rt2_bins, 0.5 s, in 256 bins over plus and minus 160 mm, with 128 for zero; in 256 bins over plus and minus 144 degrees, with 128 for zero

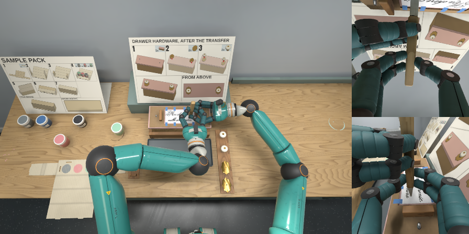R 622 11 177, -1 98 -20, 100 1 0, 8, tips 0 -13 144, 12 11 144, -12 11 145. L 615 14 228, 98 4 -20, -4 100 2, 10, tips 0 14 145, 12 -13 146, -12 -13 145. Base. Camera 248 78 956, 42 0 -91, 0 -100 0

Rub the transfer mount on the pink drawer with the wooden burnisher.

0 125 206 128 128 128 128 255 128 128 128 128 128 128 128 128 128 127 207 126 128 128 128 255 128 128 128 128 127 129 128 128 128 128 128 128
